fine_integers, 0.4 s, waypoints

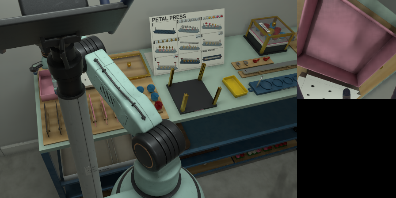R 616 260 59, 0 0 -100, 100 -4 0, 142, tips 0 -99 135, 86 49 136, -85 49 136. Base. Camera -405 216 1030, 60 -27 -75, -33 -94 7
61563,26034,5870,22688,21724,57,14210,0,-9852,13532,8618,4922,13583,-8528,4937,13580,0,0,0

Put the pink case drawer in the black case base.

61610,26107,4785,22682,21722,70,14210,0,-9867,13570,8616,4911,13591,-8536,4907,13580,5,8,0
